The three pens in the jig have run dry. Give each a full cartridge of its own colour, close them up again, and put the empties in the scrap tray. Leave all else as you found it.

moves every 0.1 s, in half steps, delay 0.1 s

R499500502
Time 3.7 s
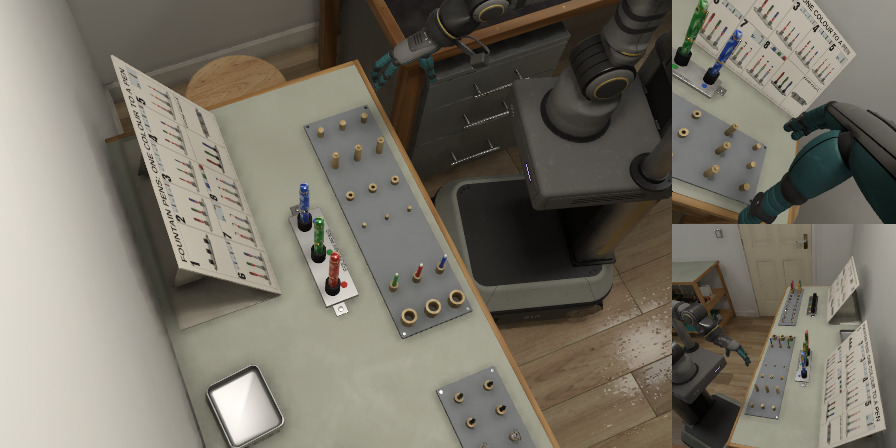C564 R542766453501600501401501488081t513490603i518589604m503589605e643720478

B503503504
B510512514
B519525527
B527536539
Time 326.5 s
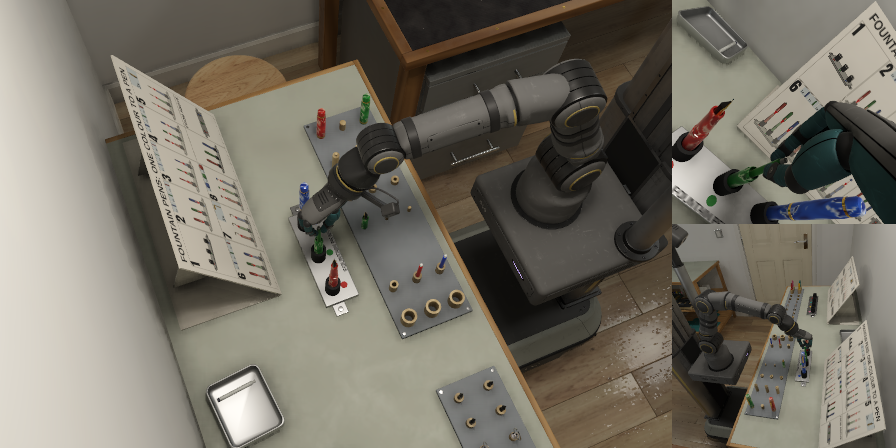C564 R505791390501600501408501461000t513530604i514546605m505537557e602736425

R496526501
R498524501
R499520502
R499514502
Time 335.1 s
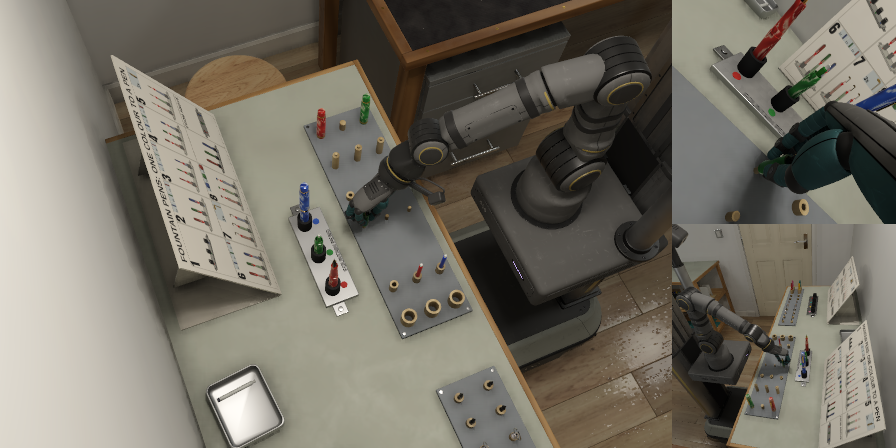C564 R527811406501600501408501461005t513530604i517546606m504548605e619732434

R498460499500474500500
R497454497500464500500i500493497
R494450494500456500500t501509497
R489452488500452500500m500496499
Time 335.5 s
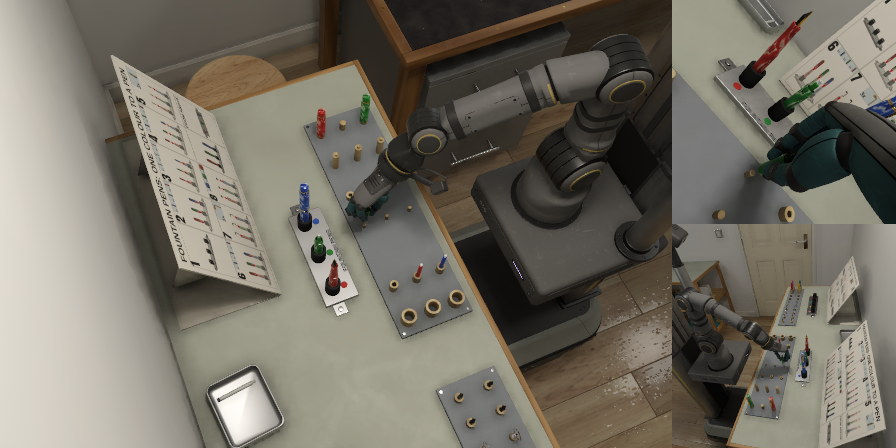C564 R527805406500600501413501451004t513530605i518546606m504548605e620732435

R484454485498452499500t501510497
R482456482498452499500m500496498
R482458482498452499500
R484458483500452500500
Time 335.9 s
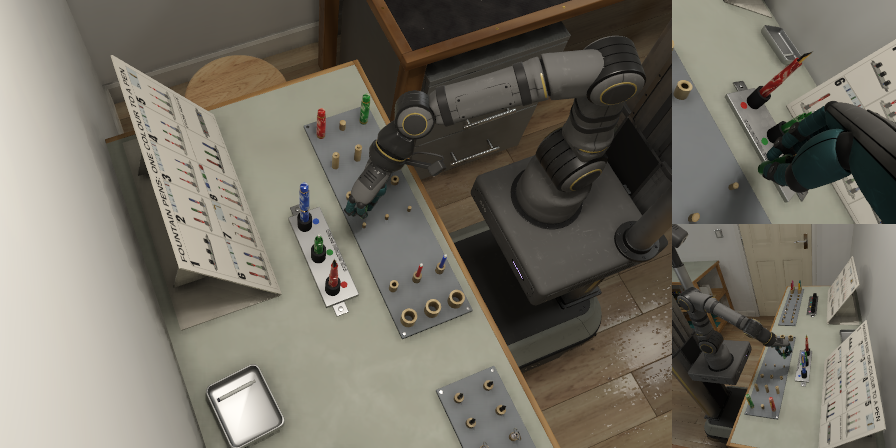C564 R525797404500600501429501430004t513530605i518545605m503548605e617732433

R482458482500452500500
R481460480500452500500
R475466478500452500500
R468474475500452500500t501511496
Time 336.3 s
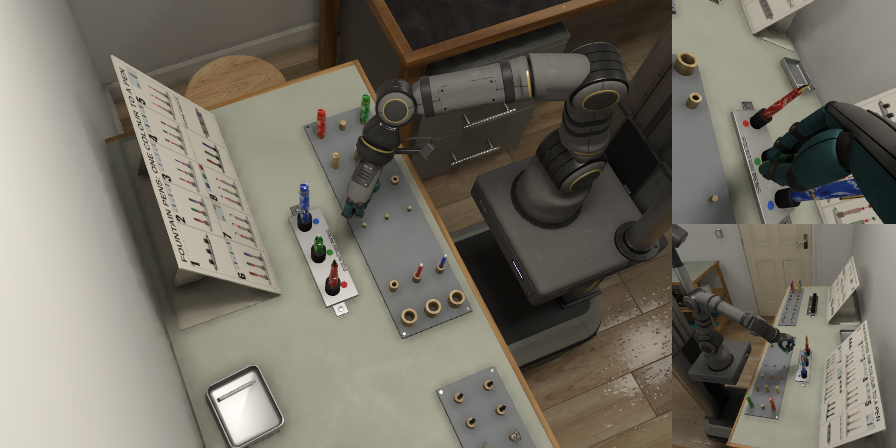C564 R522791401500600501449501414003t513530605i518545605m503548605e610733431

R464480474498454499500
R461484476498454499500
R461486478498454499500
R460486479500452500500t501509497i499494498m501494498
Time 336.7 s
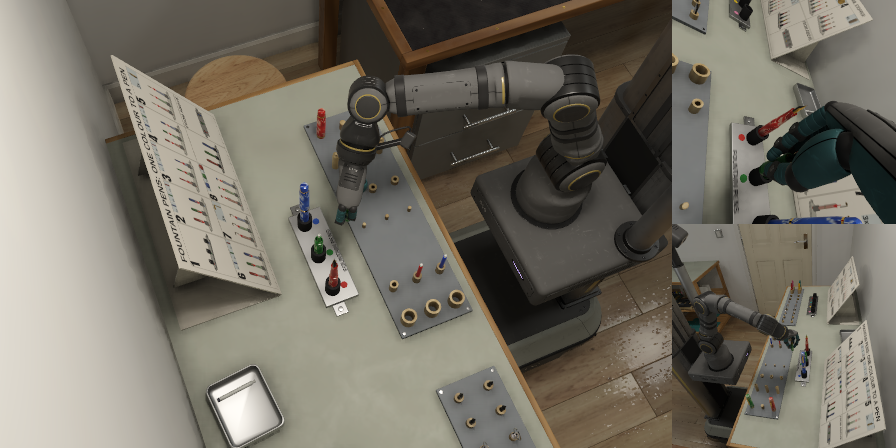C564 R517787397500600501473501404002t513531604i518545605m503549605e599736427

R456490478500452500500
R453496475500454500500
R455504478500460500500
R460510481498468499500
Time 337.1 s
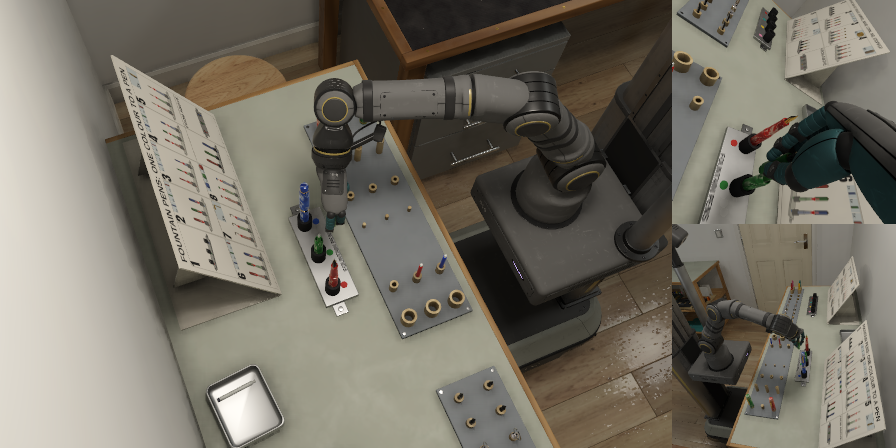C564 R510785393499600501499501400002t513531604i518544605m504549606e585744424

R470512489498478499500
R481514492
R489510496
hold
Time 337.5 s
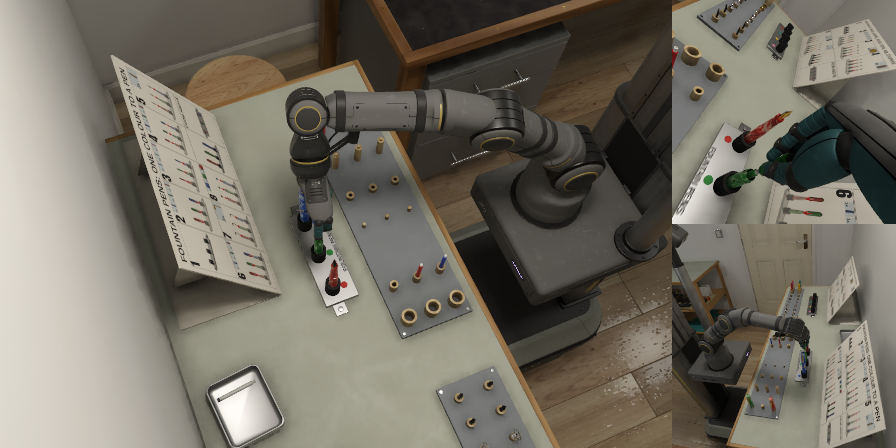C564 R505787391500600501513501401002t513531604i518544605m504549606e575753423

hold
hold
hold
R502500501m500493496
R504500499
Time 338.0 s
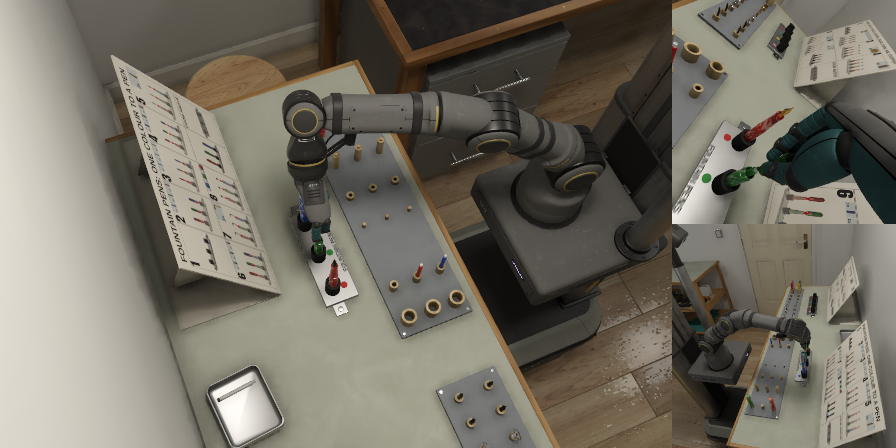C564 R504788391500600501514501401002t513531604i518544605m504549606e574754423

R504502499
R504504499t499506498i499497499m501495498
R502508501
R502508501
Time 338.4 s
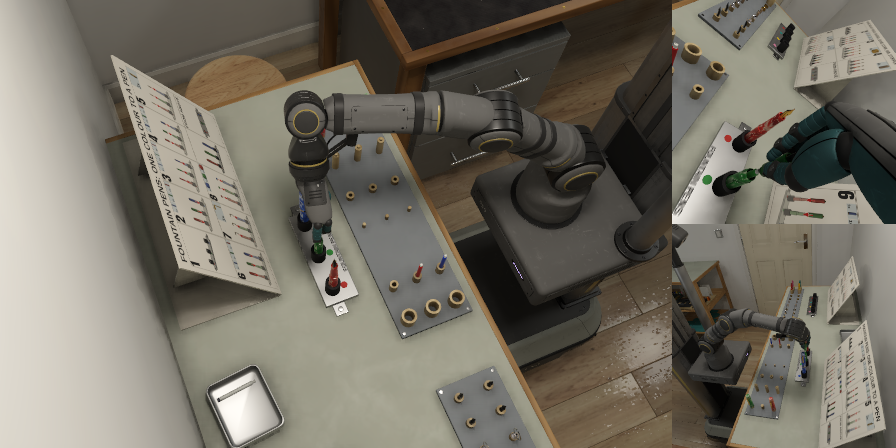C564 R505788390500600501514501401002t514531604i518544605m503548605e575753423

R502508501
R500508500
R500510500
R498510499
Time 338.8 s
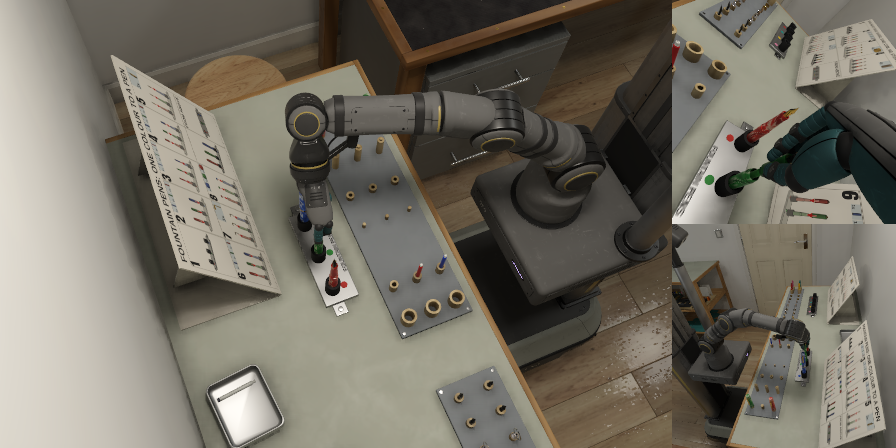C564 R505789390500600501514501401003t513530604i518545605m504548605e575753423

R500512500
R502512501
R502512501
R502510501
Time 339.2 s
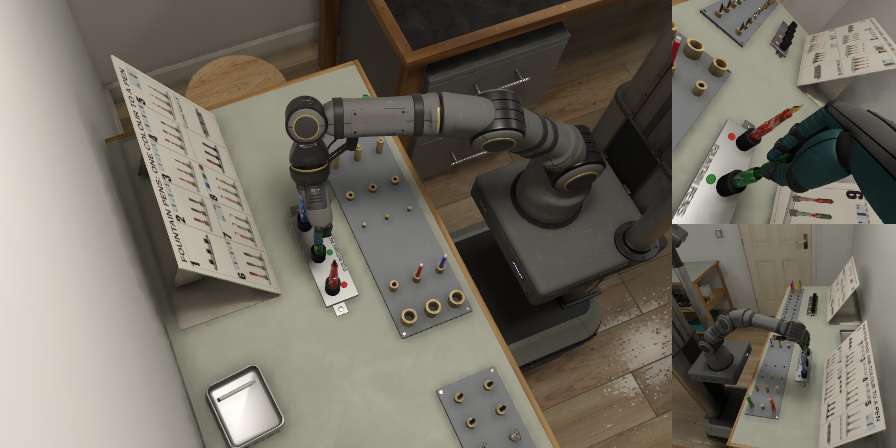C564 R505791390500600501514501401003t513530604i518545605m504548605e576752423

R500508500
hold
hold
hold
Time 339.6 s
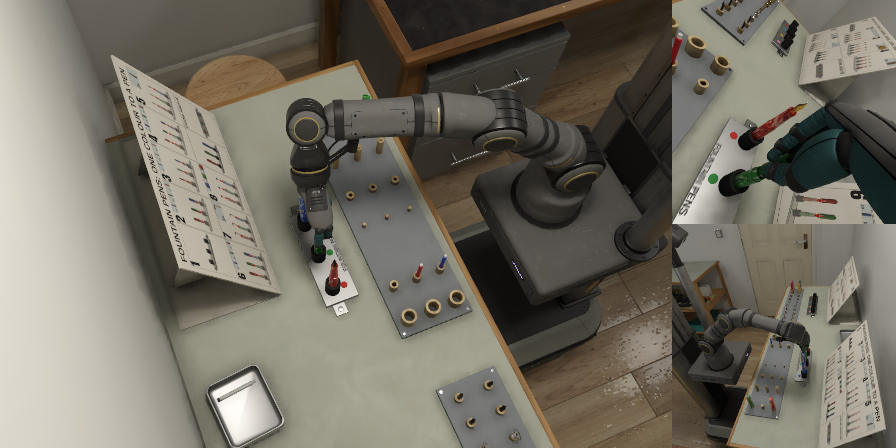C564 R506793390500600501514501401003t513530604i518545605m504548605e576752423

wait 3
R498502501
hold
R499504502
R499504502
R499504502
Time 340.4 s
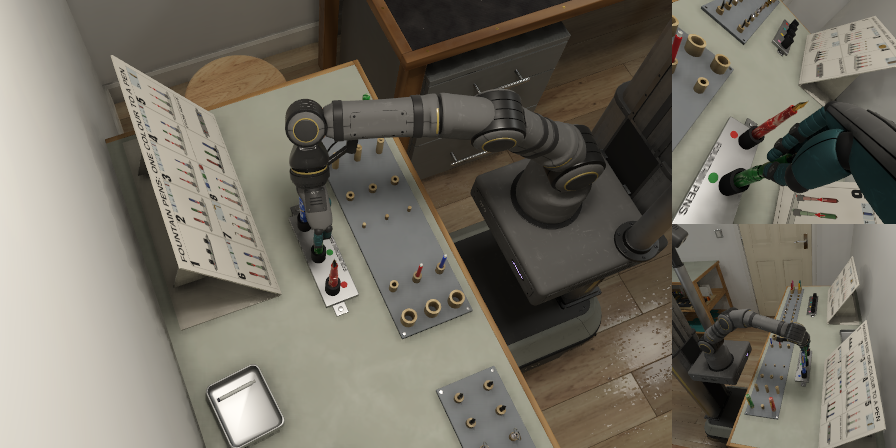C564 R505793390500600501514501401003t513530604i518545605m504548605e576752423

R499504502
R499504502
R498506501
Rt500508498m500495497
R498498501t500509497m500494497
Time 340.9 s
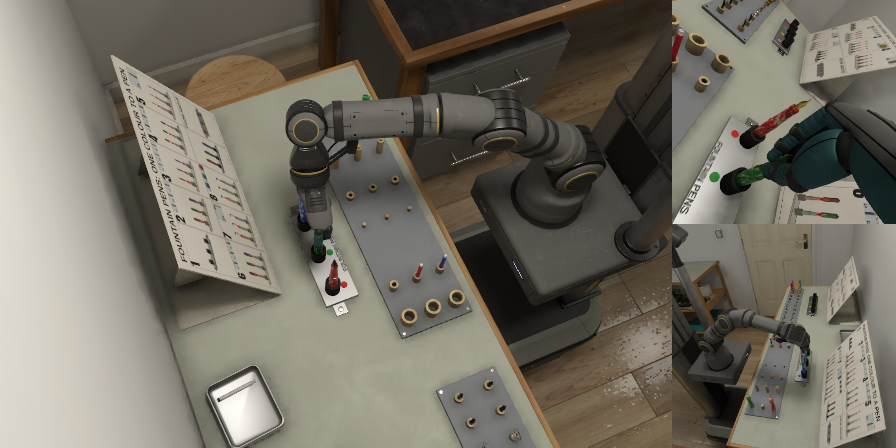C564 R505794390499600500514500401003t513530604i518544605m504548605e576752423

R499498502
hold
Ri500496498
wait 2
R498502501t499507498i499497499
R496504501500502500500t499508497
R498506501500512500500
R498506501500526500500i500496499
